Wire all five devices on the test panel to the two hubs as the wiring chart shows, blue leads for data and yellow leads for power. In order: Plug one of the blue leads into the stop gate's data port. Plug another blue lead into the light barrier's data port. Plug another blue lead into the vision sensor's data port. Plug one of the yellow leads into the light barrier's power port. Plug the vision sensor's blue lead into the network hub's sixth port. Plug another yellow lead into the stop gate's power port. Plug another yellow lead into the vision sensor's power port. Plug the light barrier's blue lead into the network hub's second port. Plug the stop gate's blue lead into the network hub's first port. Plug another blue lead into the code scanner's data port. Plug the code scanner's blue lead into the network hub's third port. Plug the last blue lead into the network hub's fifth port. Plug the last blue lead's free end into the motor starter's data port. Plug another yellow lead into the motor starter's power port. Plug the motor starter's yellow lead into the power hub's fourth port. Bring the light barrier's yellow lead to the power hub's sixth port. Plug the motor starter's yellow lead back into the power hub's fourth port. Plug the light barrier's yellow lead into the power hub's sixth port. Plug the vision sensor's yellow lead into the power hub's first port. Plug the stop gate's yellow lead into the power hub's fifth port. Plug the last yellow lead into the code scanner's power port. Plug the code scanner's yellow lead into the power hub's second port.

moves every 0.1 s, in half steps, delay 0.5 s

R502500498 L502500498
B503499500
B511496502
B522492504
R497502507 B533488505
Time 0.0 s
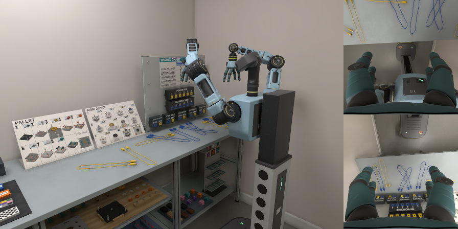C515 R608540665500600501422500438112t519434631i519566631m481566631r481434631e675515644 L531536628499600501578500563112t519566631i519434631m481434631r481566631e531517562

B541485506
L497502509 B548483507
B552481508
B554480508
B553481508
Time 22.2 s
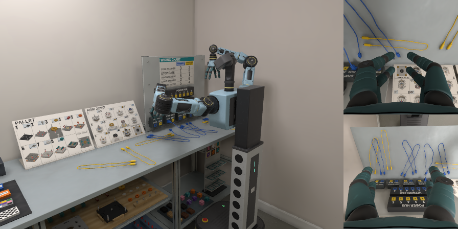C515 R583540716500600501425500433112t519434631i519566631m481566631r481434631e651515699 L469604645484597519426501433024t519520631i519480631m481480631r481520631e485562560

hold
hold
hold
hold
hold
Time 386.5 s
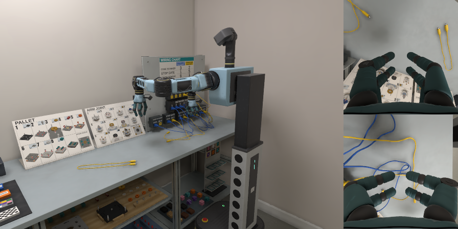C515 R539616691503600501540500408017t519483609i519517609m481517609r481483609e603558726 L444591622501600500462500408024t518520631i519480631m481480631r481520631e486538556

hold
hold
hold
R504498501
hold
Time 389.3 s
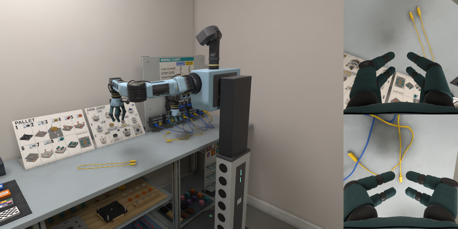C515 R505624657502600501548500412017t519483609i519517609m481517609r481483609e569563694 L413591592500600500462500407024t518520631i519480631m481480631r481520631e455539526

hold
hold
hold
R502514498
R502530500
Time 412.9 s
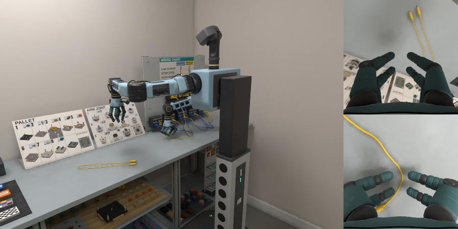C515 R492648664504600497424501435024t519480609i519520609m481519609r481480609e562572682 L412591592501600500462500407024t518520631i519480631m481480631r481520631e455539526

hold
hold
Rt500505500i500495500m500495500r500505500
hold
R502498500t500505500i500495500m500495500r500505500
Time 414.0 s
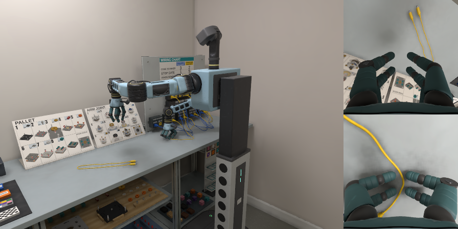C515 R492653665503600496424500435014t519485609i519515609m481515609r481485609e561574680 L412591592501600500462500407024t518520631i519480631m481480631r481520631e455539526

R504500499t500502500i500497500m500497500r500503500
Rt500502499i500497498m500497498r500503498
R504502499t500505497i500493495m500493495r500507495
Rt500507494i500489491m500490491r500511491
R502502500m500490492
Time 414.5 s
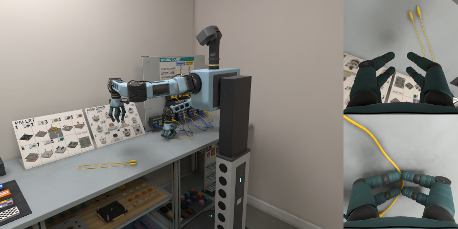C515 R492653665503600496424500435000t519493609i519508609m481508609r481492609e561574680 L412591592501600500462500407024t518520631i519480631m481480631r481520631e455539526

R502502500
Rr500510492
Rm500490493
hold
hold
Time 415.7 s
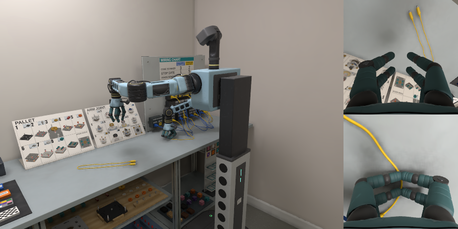C515 R493653663503600496425500434000t519495608i519506608m481506608r481495608e561575680 L412591592501600500462500407024t518520631i519480631m481480631r481520631e455539526

R554500435500474498500
R549502442500476498500
R543506451500478500500e506504501
R535510464498484500500
R526512476498488500500
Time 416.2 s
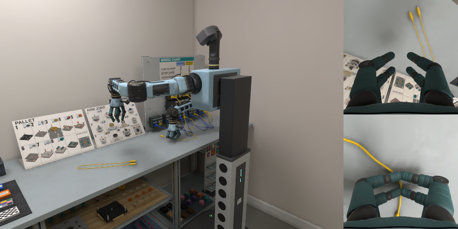C515 R502651650503600498436500423000t519495608i519506608m481506608r481495608e566576683 L412591591501600500462500407024t518520631i519480631m481480631r481520631e455539526

R516510487498492498500
hold
hold
R504500499500500500500
hold
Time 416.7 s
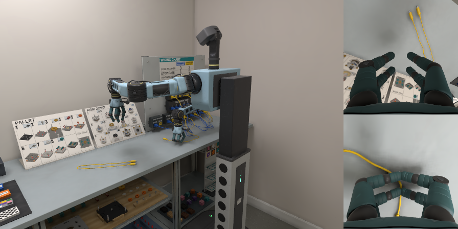C515 R511652639504600498449500414000t519495608i519506608m481506608r481495608e569578683 L412591591501600500462500407024t518520631i519480631m481480631r481520631e455539526

hold
R502498500t500505496i500492493m500492493r500508493
Rt500498499i500499497m500499497r500501497
Rt500491501i500508500m500508500r500492500
Rt500489501i500511501m500511501r500489501
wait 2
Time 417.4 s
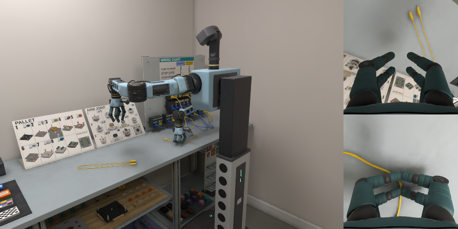C515 R512653638504600498451500413000t519495608i519506608m481506608r481495608e569579683 L412591592501600500462500407024t518520631i519480631m481480631r481520631e455539526

hold
hold
hold
R502498500
R502488502
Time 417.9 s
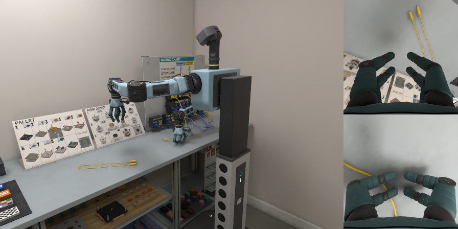C515 R512653638504600498451500413013t519485609i519515609m481514609r481486609e569579683 L412591592501600500462500407024t518520631i519480631m481480631r481520631e455539526

R503470504
R493450507500504500500
R476436514500508502500
R457432525502514502500
R441440536502522502500
R436458541502524502500
R441484540502522502500
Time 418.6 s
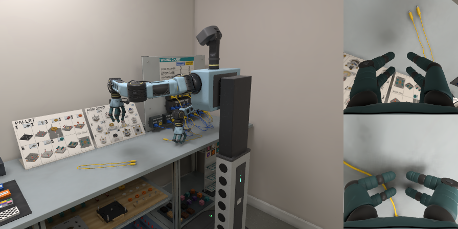C515 R512651638504600498451500413017t519484609i519517609m481517609r481483609e569578683 L412591592501600500462500407024t518520631i519480631m481480631r481520631e455539526

R456508529502516502500
R477528518
R491532507500504502500
R500522502500502502500
hold
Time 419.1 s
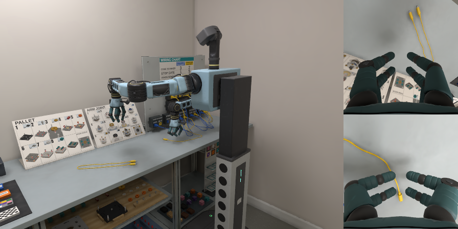C515 R503639644503600498442501419017t519484609i519517609m481517609r481483609e565573684 L412591592501600500462500407024t518520631i519480631m481480631r481520631e455539526

hold
hold
R501506504500492500500t500496500i500503500m500504500r500496500
R499512508500482500500
R498520514500474500500i500503500m500503500
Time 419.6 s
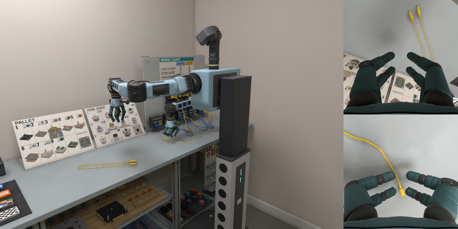C515 R497643648503600499436501423017t519484609i519517609m481517609r481483609e563574681 L412591592501600500462500407024t518520631i519480631m481480631r481520631e455539526

R497528517500470502500
R497536517500472502500
R498540512500478502500
R501534508500486500500
R503526504500492500500
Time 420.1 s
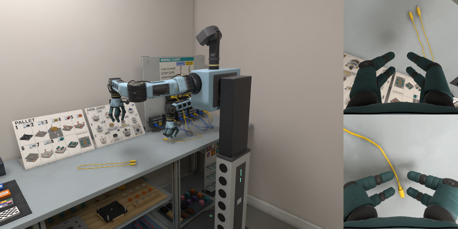C515 R496645648503600499441501420023t519480609i519519609m481520609r481480609e562574681 L412591592501600500462500407024t518520631i519480631m481480631r481520631e455539526

R502514502
hold
hold
hold
R508500499
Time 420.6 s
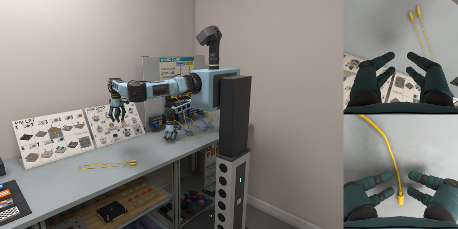C515 R496652651503600499454501411024t519480609i519520609m481520609r481479609e562575679 L412591592501600500462500407024t518520631i519480631m481480631r481520631e455539526

R510498498500498502500
R510498498
hold
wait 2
R500498502
R496498503498500498500
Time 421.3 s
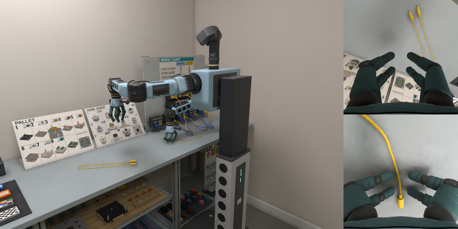C515 R496654651503600499456501410024t519480609i519520609m481520609r481480609e562576679 L412591592501600500462500407024t518520631i519480631m481480631r481520631e455539526

hold
hold
hold
hold
Rt500505500i500495500m500495500r500505500
hold
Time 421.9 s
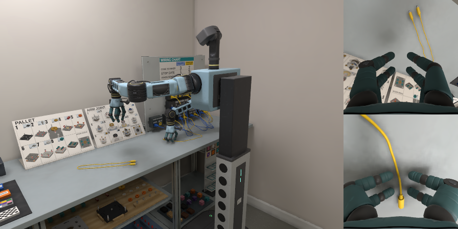C515 R496654652503600499456500410024t519480609i519520609m481520609r481480609e562576679 L412591592501600500462500407024t518520631i519480631m481480631r481520631e455539526

Rt500505500i500495500m500495500r500505500
Rt500505500i500495500m500495500r500505500
Rt500505500i500495500m500495500r500505500
Rt500505500i500495500m500495500r500505500
Rt500505500i500495500m500495500r500505500
Rt500505500i500495500m500495500r500505500
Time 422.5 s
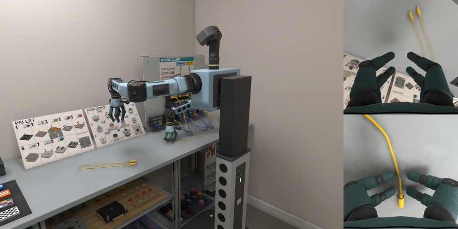C515 R496653652503600499456500410018t519483609i519517609m481517609r481483609e562576679 L412591592501600500462500407024t518520631i519480631m481480631r481520631e455539526

Rt500505500i500495500m500495500r500505500
R502500500t500505500i500495500m500495500r500505500
R502502500t500505500i500495500m500495500r500505500
Rt500506499i500494499m500494499r500506499
Rt500505499m500499499r500501499
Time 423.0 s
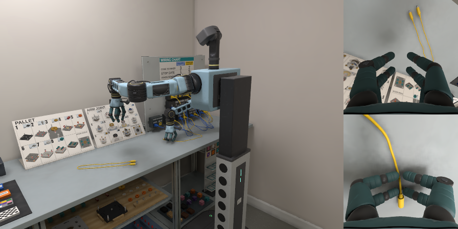C515 R496653652503600499456500410003t519491609i519510609m481510609r481490609e562576679 L412591592501600500462500407024t518520631i519480631m481480631r481520631e455539526

Rt500503498i500496497m500496497r500504497
Rt500505495i500491493m500492494r500508494
R504502499t500508493i500487489m500488490r500512490
R504500499t500509492i500486488m500487489r500513489
hold
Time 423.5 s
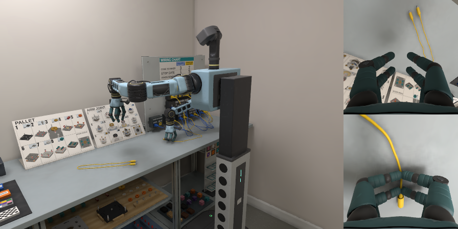C515 R496653652503600499456500410000t519496611i519507611m481507611r481493611e562576679 L412591591501600500462500407024t518520631i519480631m481480631r481520631e455539526

Rt500508493
R502500500t500506495i500490492m500490493r500510493
Rt500505497i500492495m500493496r500507496
R502502500
Ri500492494m500492495r500508495
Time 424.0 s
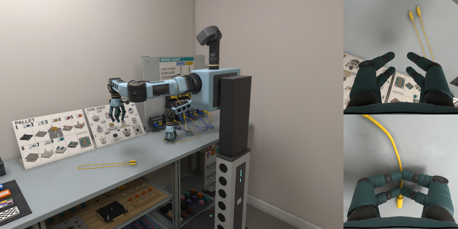C515 R496654652503600499456500410000t519496610i519507611m481506610r481494610e562576679 L412591592501600500462500407024t518520631i519480631m481480631r481520631e455539526

Rt500506496i500490493m500491494r500509494
Rt500507495i500489492m500490493r500510493
Ri500488491m500489492r500511492
Rt500508494i500487490m500488491r500512491
Rt500508493i500486489m500487490r500513490
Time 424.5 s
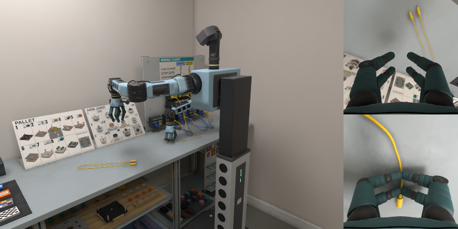C515 R496654652503600499456500410000t519496610i519507611m481506610r481493610e562576679 L412591591501600500462500407024t518520631i519480631m481480631r481520631e455539526

R502496500
R504480501
R507458503
R513430508500502500500t500506495i500490492m500491493r500510492
R522406511t500506496i500491493m500492494r500509494
R531384519500504500500t500506495i500490492m500491493r500510492
R539366526502506500500t500507495i500488491m500490492r500511492
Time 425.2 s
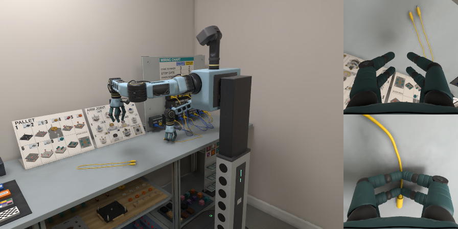C515 R496654652503600499456500410000t519496610i519507611m481506610r481494610e562576679 L412591592501600500462500407024t518520631i519480631m481480631r481520631e455539526

R544356534502508500500t500508494i500487490m500489491r500512491
R551352539502510500500t500508493i500487489m500488490r500513489e537442557
R556350544500510500500e541438554
R560350549500510498500
R568358558500510498500
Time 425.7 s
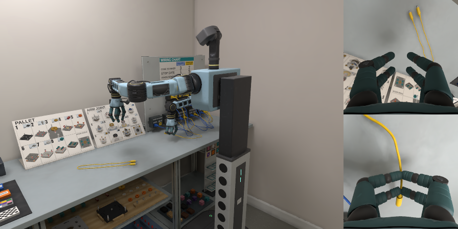C515 R498639653502600499455500411000t519496610i519507611m481506610r481493610e565571686 L412591591501600500462500407024t518520631i519480631m481480631r481520631e455539526

R575366567500510498500e566424548
R583378578502510498500e580420546
R587388589502510498500e596412542
R590402597500510498500e606426530
R592412605500510498500e610440519
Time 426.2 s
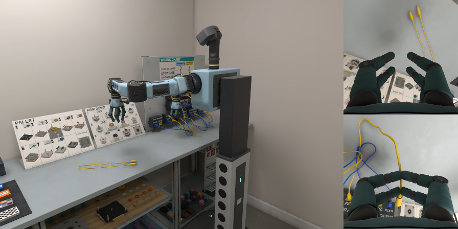C515 R508608661501600499449500414000t519496610i519507611m481506610r481494610e575560698 L412591592501600500462500407024t518520631i519480631m481480631r481520631e455539526

R593426613500510498500e608458507
R594438619502510498500e611470499
R597450624502510500500
R600460630502512500500
R597472637502514500500
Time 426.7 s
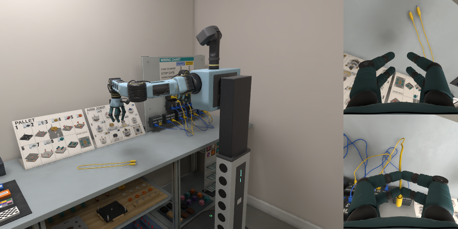C515 R524583678500600500443500418000t519496610i519507611m481506610r481494610e593544707 L412591592501600500462500407024t518520631i519480631m481480631r481520631e455539526

R589486642502514500500
R573512642502516500500
R556536639504516499500
R536554628504516499500
R520560614504514499500
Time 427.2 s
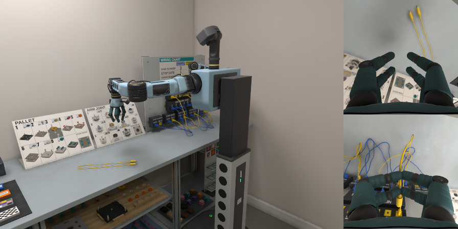C515 R543571702499600500438500422000t519496610i519507611m481506610r481494610e616537707 L412591592501600500462500407024t518520631i519480631m481480631r481520631e455539526

R505562594504510499500
R494558576504508501500
R487552557
R485542543
R488526526
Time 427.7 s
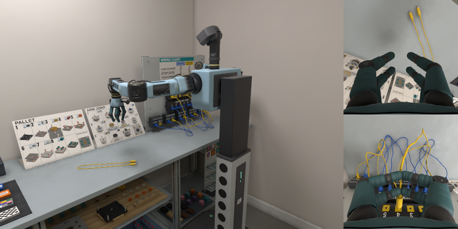C515 R557574731499600500430500429000t519496609i519507611m481506610r481494610e626538704 L412591592501600500462500407024t518520631i519480631m481480631r481520631e455539526

hold
hold
Rt500506496i500490493m500491493r500510493
R504500497502500500500t500505497i500492495m500493495r500507495
hold
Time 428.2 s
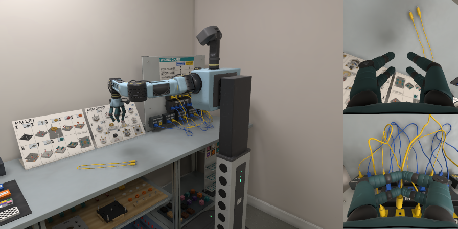C515 R556585747499600501426500433000t519496609i519507611m481506610r481494610e619541706 L412591592501600500462500407024t518520631i519480631m481480631r481520631e455539526

Rt500505496i500491493m500492494r500508494
Rt500506495i500490492m500491493r500509493
Rt500507495i500489491m500490492r500510492
Rt500507494i500488490m500489491r500511491
Rt500508493i500487489m500488490r500512490
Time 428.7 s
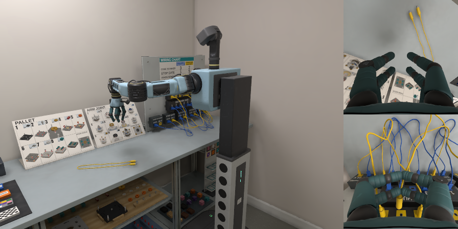C515 R555587748499600502426501433000t519496610i519507611m481506610r481494610e618542706 L412591592501600500462500407024t518520631i519480631m481480631r481520631e455539526

Rr500513489
hold
Ri500487489
hold
hold
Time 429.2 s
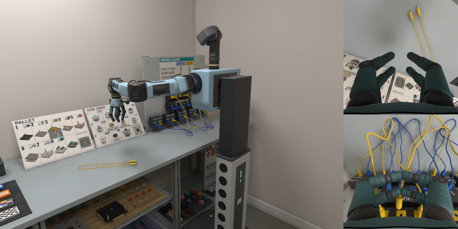C515 R555587748499600502426501433000t519496610i519507611m481506610r481494610e618542706 L412591592501600500462500407024t518520631i519480631m481480631r481520631e455539526

R497496505493496495500
R492494511488492490500
R483492521483488484500e423486512
R478492526483488482500
R476492526488490486500
R481494521493494491500
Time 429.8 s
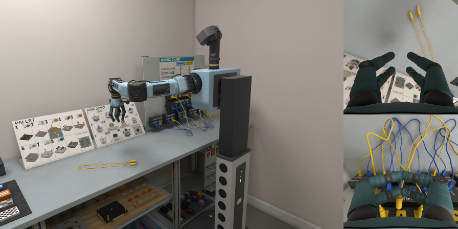C515 R555587748499600502426501433000t519497609i519506610m481506610r481494610e618542706 L412591592501600500462500407024t518520631i519480631m481480631r481520631e455539526

R490496512
R497496505
hold
hold
hold
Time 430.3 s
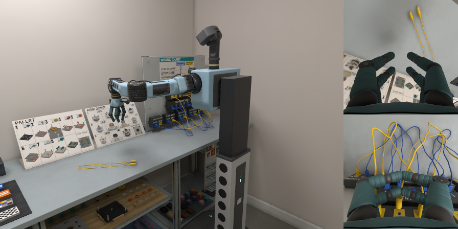C515 R551585753509599491431500428000t519497609i519506610m481506610r481494610e604540708 L412591592501600500462500407024t518520631i519480631m481480631r481520631e455539526

hold
hold
hold
hold
hold
hold
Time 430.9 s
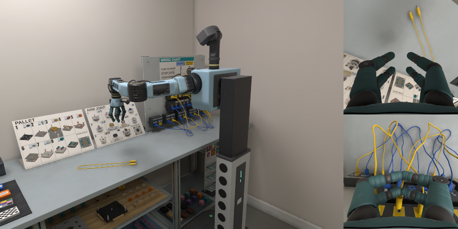C515 R550585754511599491432500427000t519497609i519506610m481506610r481494610e599539708 L412591592501600500462500407024t518520631i519480631m481480631r481520631e455539526

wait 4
Rt500509493i500485488m500486488r500514488
R498498502500500502500t500510492i500484486m500485487r500515487
R495498505502500502500
R491498507505500503500
R491498507505500505500
R491498509507500507500
R491498509507500509500
R490498512
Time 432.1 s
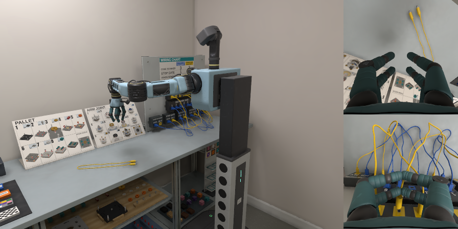C515 R550585755510599491432500427000t519497609i519506610m481506610r481494610e599539708 L412591592501600500462500407024t518520631i519480631m481480631r481520631e455539526

R488500514
R486502514
R484502515t500509493i500485488m500487488r500514488
R484502515t500507495i500488491m500489491r500511491
R500500500500500500500t500505496i500491493m500492494r500508494
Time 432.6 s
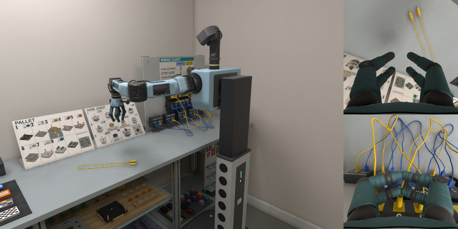C515 R548585756507600495432501427000t519497609i519506610m481506610r481494610e599539708 L413591591500600500462500407024t518520631i519480631m481480631r481520631e455539526

Rt500504498i500494496m500495496r500505496
hold
Rt500504497i500492495m500494495r500506495
Rt500504497i500493495m500494495
Rr500505496
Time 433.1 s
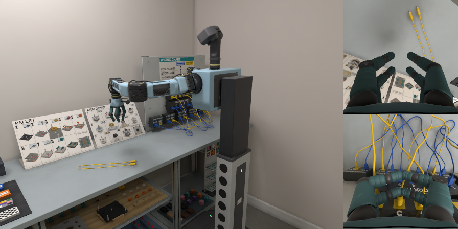C515 R547585758505600496432500427000t519497609i519507611m481506610r481494610e596539708 L413591591500600500462500407024t518520631i519480631m481480631r481520631e455539527

Rr500506496
Rt500505496i500492494m500493494
Rt500504497m500493495
Ri500493495m500494495r500505496
Ri500492495m500493495r500506496
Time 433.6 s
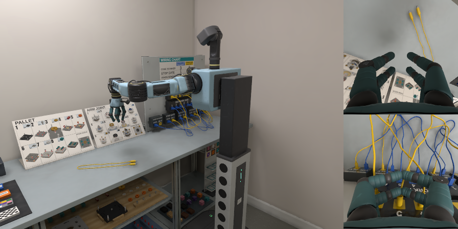C515 R547585757505600496432501427000t519496610i519507611m481506611r481494610e598539708 L413591591501600500462500407024t518520631i519480631m481480631r481520631e455539527

Rt500505496i500492494r500506495
Rt500504497r500506496
Rt500505496r500507495
Ri500491494m500492494
Rt500506496i500490493m500491493r500508494
hold
Rt500506495i500489492m500490492r500509493
Rt500507495i500489491
Ri500488491m500489491r500510492
Rt500507494i500488490
Ri500487490m500488490r500511491
Rt500508494i500487489
Rt500508494i500486489m500487489r500512490
Rt500508493i500486488m500486488r500513489
Rt500508494i500486489m500487489r500512490
Rt500506496i500489492m500490492r500509493
Rt500504498i500492495m500493495r500506496
Ri500493495m500494495r500505496
Rm500493495r500506496
Rt500505496i500492493m500492494r500507495
Ri500491493
Rt500506496i500490493m500491493r500508494
Ri500490492
Rt500506495i500489492m500490492r500509493
Ri500488491m500489491r500510492
Rt500507495
Rt500507494i500487490m500488490r500511491
Ri500487489
Rt500508494i500486489m500487489r500512490
Rt500508494i500486489
Rt500508493i500485487m500486488r500513489
Rt500509493
Rm500485487r500514488
Rt500509492i500484486m500485486r500514487
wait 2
Rt500509493m500486487r500513488
Rt500507495i500487490m500488490r500511491
Rt500506496i500488491m500489491r500510492
Rt500507495i500488490r500511491
Ri500487490m500488490
Rt500508494i500486489m500487489r500512490
Ri500486488
Rt500508493i500485487m500486488r500513489
Rt500509493
Ri500484486m500485487r500514488
Rt500509492r500514487
hold
Rt500508494i500486488m500487489r500512490
Rt500506496i500489491m500489491r500510492
Rt500505497i500491493m500492493r500507494
Ri500490493m500491493r500508494
Rt500506496i500489492r500509493
Ri500489491m500490492
Rt500507495i500488490m500489491r500510492
Ri500487490r500511492
Rt500507494i500487489m500488490r500511491
Rt500508494i500486489m500487490
Ri500486488m500487489r500512490
Ri500485487m500486488r500513489
Rt500508493
Rt500509493i500484486m500485487r500514488
Ri500485487m500486488r500513489
Rt500507495i500488490m500488491r500510492
Rt500505497i500491493m500491493r500508494
Rt500503498i500493495m500494495r500505496
Rt500504498i500492495m500493495r500506496
Rt500504497i500491493m500492494r500507495
Rt500505497i500490493
Rt500505496i500490492m500491493r500508494
Rt500506496i500489492
Rt500506495i500489491m500490492r500509493
Ri500488490m500489491
Rt500507495r500510492
Rt500507495i500487490m500488491r500511492
Ri500487489m500488490r500511491
Rt500507494i500486488m500487489r500512490
Rt500508494
Ri500485487m500486488r500513489
Rt500508494
hold
Rt500506495i500488490m500489491r500510492
Rt500504497i500491493m500492494r500507495
Rt500503499i500493495m500494496r500505497
Rt500504498i500492494m500493495r500506496
hold
Rt500505497i500491493m500492494r500507495
Rt500505496i500490492r500508494
Rt500506496m500491493
Ri500489491m500490492r500509493
Rt500506496i500488491
Rt500506495i500488490m500489491r500510492
Rt500507495i500487490r500511492
Ri500487489m500488490r500511491
Rt500507494i500486488r500512490
Rt500508494m500487489
Ri500485487m500486488r500513489
Rt500508494
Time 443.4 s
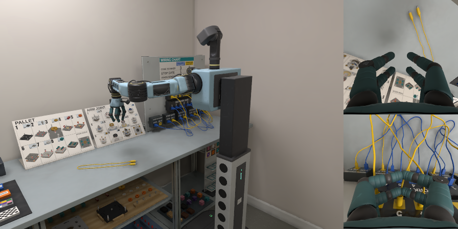C515 R547585757505600496431500427000t519497609i519507611m481506610r481494610e598539708 L413591591501600500462500407024t518520631i519480631m481480631r481520631e455539527

Rt500508493i500484486m500485487r500514488
Rt500509493r500514487
Rr500515487
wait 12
R500500500
hold
hold
hold
Rr500514487
Rt500503496i500489490m500491491r500509491
R498498502t500493499i500501495m500502496r500498496
Rt500487501i500509498m500510499r500490499
Rt500488501i500510499m500511500r500488500
Ri500508501r500488501
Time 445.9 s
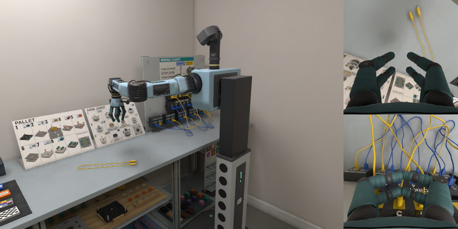C515 R547585757505600496432500427000t519498608i519507611m481506610r481494610e598539708 L413591591501600500462500407024t518520631i519480631m481480631r481520631e455539526

R500500500r500494501
Rm500501500r500499500
hold
Rr500501500
R505494495
R507480491
